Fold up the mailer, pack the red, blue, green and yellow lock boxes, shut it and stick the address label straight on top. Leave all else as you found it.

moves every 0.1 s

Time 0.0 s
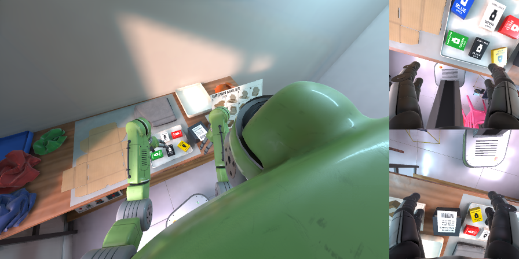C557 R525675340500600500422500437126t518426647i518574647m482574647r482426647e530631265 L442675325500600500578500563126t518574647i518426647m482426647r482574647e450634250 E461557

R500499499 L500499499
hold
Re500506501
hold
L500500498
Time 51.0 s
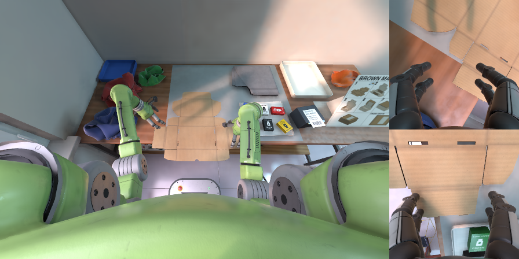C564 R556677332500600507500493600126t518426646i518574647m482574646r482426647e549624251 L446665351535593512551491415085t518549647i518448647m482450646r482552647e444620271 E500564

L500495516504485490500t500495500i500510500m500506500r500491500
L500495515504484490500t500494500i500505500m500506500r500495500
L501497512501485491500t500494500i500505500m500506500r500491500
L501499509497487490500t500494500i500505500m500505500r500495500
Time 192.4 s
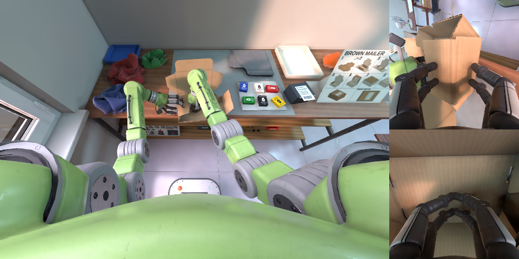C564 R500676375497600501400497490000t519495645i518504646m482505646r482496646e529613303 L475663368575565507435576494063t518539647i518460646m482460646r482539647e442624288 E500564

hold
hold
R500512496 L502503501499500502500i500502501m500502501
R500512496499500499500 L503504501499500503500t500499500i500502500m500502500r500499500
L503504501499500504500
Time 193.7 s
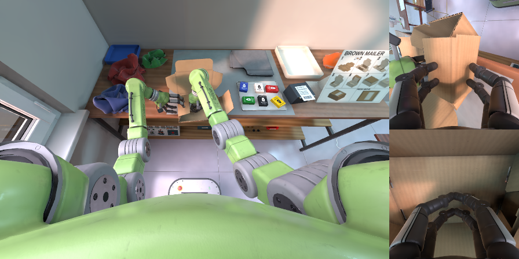C564 R500676375493600501401494490000t519495645i518504646m482505646r482496646e530613303 L475663369570571507429570494060t518536647i518460646m482461646r482535647e444623289 E500564

R500512496499500500500 L504509500498500506500i500506501m500504501r500501500
R500512496499500500500 L505509500498500506500m500505501
R500512496499499500500 L505510500499500506500t500499500i500505501m500504501
L505511500498500506500t500497500i500504500m500504500r500496499
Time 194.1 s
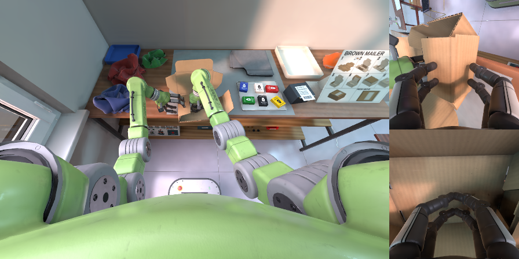C564 R500676375491600501401491491000t519495645i518504646m482505646r482496646e531614303 L475663369568573507427568494061t518536647i518459647m482460646r482537647e444623290 E500564

R500512496498499499500 L504511500498499506500t500490498i500515498m500514498r500486497
L504511500498499506500t500483496i500527495m500527495r500474494
Lt500503500i500506500m500505500r500503500
R500512496499499498500 Li500505501m500504501r500511502
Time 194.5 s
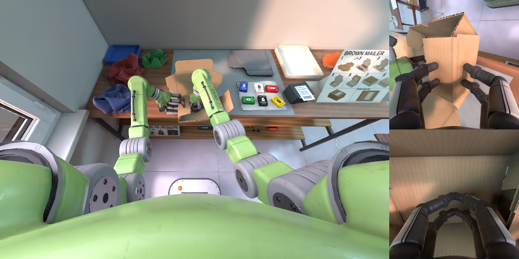C564 R500676376489599500401489491000t519495645i518504646m482505646r482496646e531614303 L475662370565576507425566494046t518524644i518462646m482463646r482523644e444622290 E500564

Lr500515502
Li500506502m500504502r500507501
R500512496499499500500 Li500508501m500506501
R501512496499499503500 Li500509501m500507501
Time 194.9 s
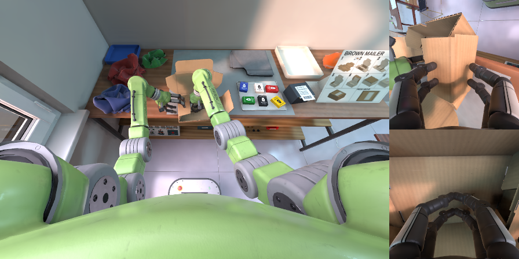C564 R501676375488599500401488491000t519495645i518504646m482505646r482496646e532614303 L475663369565576507425565494061t518536646i518459647m482459647r482536646e445622290 E500564

R501512496498499504500 L504509500i500511500m500509501
R501512496498499505500 Lt500499500i500506500m500505500r500497500
R501511496498500505500 L501507500t500492499i500513498m500513498r500488498
R502511496498500505500 Lt500485497i500522496m500522496r500479495
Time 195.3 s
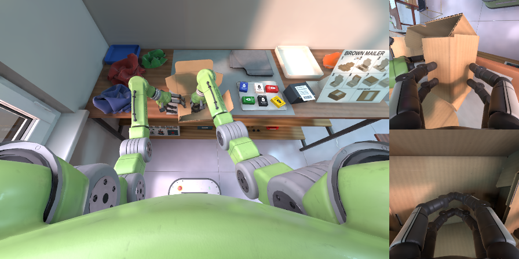C564 R501676375480598499403480491000t519496644i518504646m482505646r482496646e534615302 L475663369565576507424565494059t518534646i518459647m482460647r482533646e445623289 E500564

R502511496498500506500 L500506500499500502500t500484496i500527494m500527494r500477494
R502511496499500506500 Lt500507501i500504500m500503500r500510501
Rr500544462 Li500501501m500500501r500517503
Lt500514503m500497502r500520504
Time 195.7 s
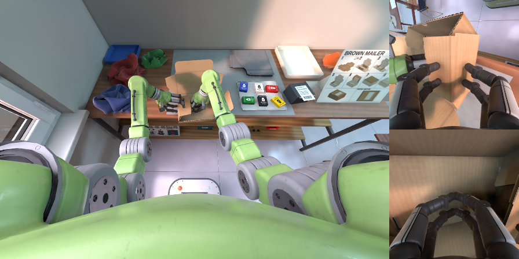C564 R501676375472596499404472490000t519496644i518505646m482505646r482497646e536616301 L475663369565576507424565494051t518531646i518464646m482465646r482529645e445622289 E500564

Li500500501r500508501
hold
Lr500498500
Li500503501r500499500
hold
Li500504501m500502501
hold
Li500504500
hold
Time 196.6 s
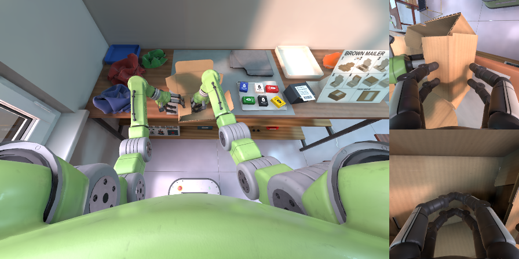C564 R501676375473596499404473490000t519496644i518504646m482505646r482497646e537616301 L475663369565576507424565493057t518536647i518463647m482463647r482536647e445622289 E500564

Li500505500m500503500
hold
hold
Li500505500
hold
Li500505500
hold
Li500506500
hold
hold
Lm500503501
hold
hold
hold
Li500507500
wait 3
R501500496499500499500 Lm500503500
R502488496499500498500
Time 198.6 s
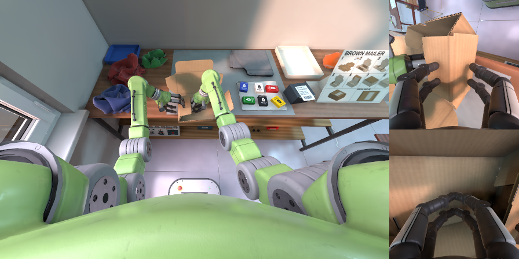C564 R501675374473596498404473490000t519496644i518504646m482505646r482496646e536616301 L475663369565576507424565493057t518536647i518463647m482464647r482536647e445622289 E500564

R503478498500500498500
R504472499500500497500m500455461r500544462
R511469499501500494500t500522486i500465474m500464473r500535474 L503506498i500508499
R519465499502500490500t500508496i500485491m500485491r500514491 Lm500504500
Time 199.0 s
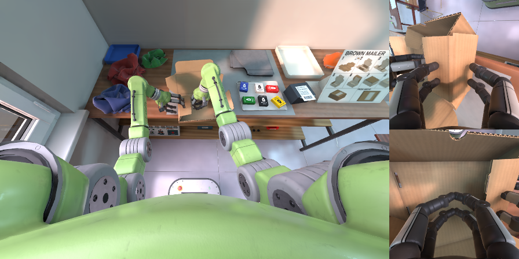C564 R504665373478598499403478490000t519496644i518504646m482505646r482496646e536613300 L475663369565576506424565494057t518536647i518463647m482463647r482536647e445622289 E500564

R524463499503500487500t500491502i500508500m500508500r500491500 Li500508499
R526466499503500487500t500495502i500505500m500505500r500495500 Li500508500
R529479500503500488500t500491502i500510501m500509501r500490501
R533493500502500490500t500496501i500505501m500505501r500495501 Li500508500
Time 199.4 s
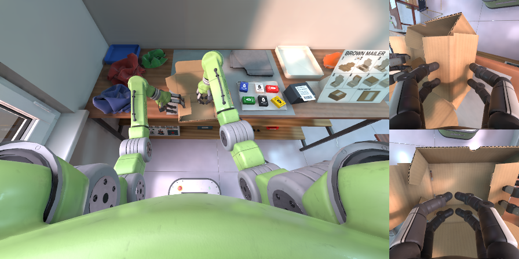C564 R514652373495600504401496490005t519489646i518510646m482510646r482490646e536609298 L475663369565576507424565493057t518536647i518463647m482464646r482536647e445622289 E500564

R535500501502500491500t500492500i500509500m500509500r500491500
R536502502502500491500t500498500i500502500m500502500r500498500
R535503502502500491500t500494500i500507500m500507500r500493500
R532502501502500491500t500495500i500506500m500506500r500494500 Li500509500
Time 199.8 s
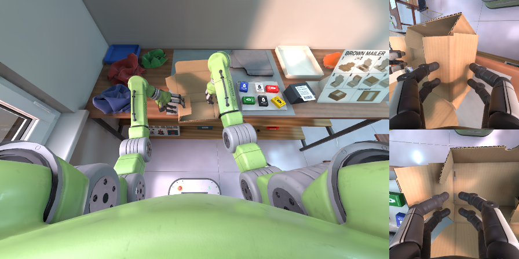C564 R529652374508599507401509490017t519483647i518516647m482516647r482484646e539611297 L475663369565576506424565493057t518536647i518463647m482464646r482536647e445622289 E500564

R521501500
Rr500497500 Lm500504501
hold
hold
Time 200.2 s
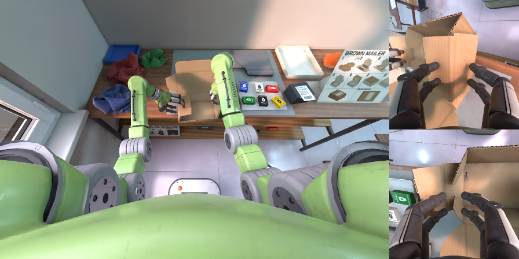C564 R534653374513599508401513490027t519479647i518521646m482522647r482479646e540612296 L475663369565576506424565493056t518536647i518464647m482464647r482536647e445622289 E500564

R500509500t500499500i500501500r500499500 Li500509499
R501517500m500501500 Lm500503500
R501521500
R501521500t500499500i500501500r500499500
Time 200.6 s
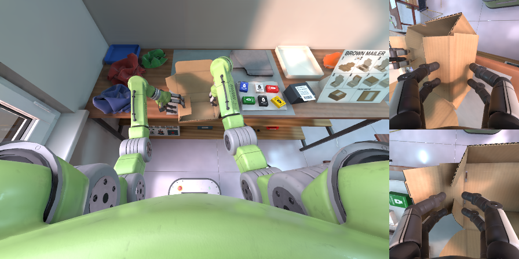C564 R534658374513599508401513490029t519478647i518522646m482522647r482478646e540614296 L475663369565576507424565493056t518536647i518464647m482464647r482536647e445622289 E500564

R501521500
R501520500
R500515500
R499511499
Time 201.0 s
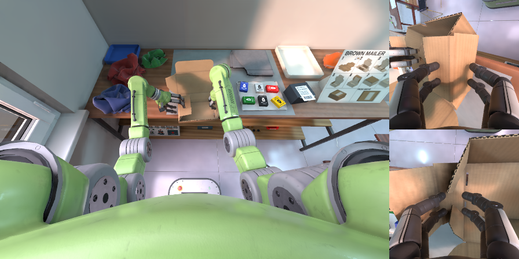C564 R535666375513599508401514490030t519477647i518523647m482523647r482477646e541617295 L475663369565576507424565493056t518536647i518464647m482464647r482536647e445622289 E500564

R498508499
R497508499t500503500i500497500m500498500r500502500
R498506499t500503499i500496499m500496499r500504499 Lm500502500
R498504499t500507498i500490497m500490497r500510497
